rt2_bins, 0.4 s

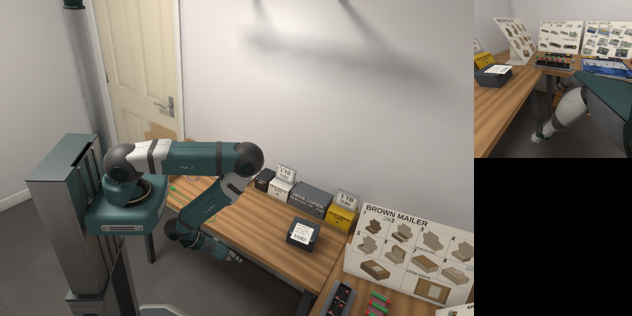R 367 19 127, 44 47 -77, 72 -69 0, 72, tips 15 -12 123, 15 106 124, 7 44 75. Base. Camera 302 -699 1005, 9 84 -54, 100 -6 6

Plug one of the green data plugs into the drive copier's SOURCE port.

0 128 128 128 128 128 128 63 128 128 128 128 128 128 128 128 128 64 130 115
